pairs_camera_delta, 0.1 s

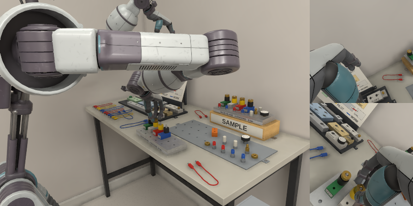R 0 77 1211, 10 94 34, 62 -32 71, 15, tips 21 40 153, 34 75 154, 8 76 154. L 53 -348 1306, 7 95 29, -78 23 -58, 119, tips 22 14 152, 30 -130 154, 6 -130 154. Camera 1372, -7 -96 -29

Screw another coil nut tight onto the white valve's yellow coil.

R: position x=+0 y=+0 z=+2 rotation rx=+1.5 ry=+26.5 rz=+7.0 grip=-15 thumb thumb_x=+1 thumb_y=+9 thumb_z=-2 index index_x=-1 index_y=-3 index_z=-1 middle middle_x=+0 middle_y=-4 middle_z=-2 | L: position x=+0 y=+0 z=+1
